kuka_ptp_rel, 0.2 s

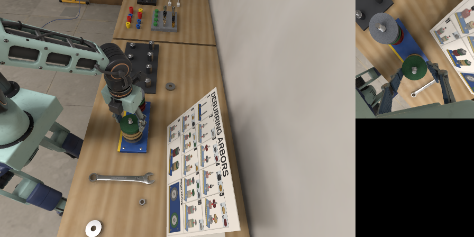R joints 44 28 74 121 -32 53 -34, 399 130 143, 1 5 -100, 99 -14 0, 78. Torso joints 330. Base. Camera 600 -221 758, -6 56 -83, 97 23 9

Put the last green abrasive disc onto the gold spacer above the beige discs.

GRIP(91.2)
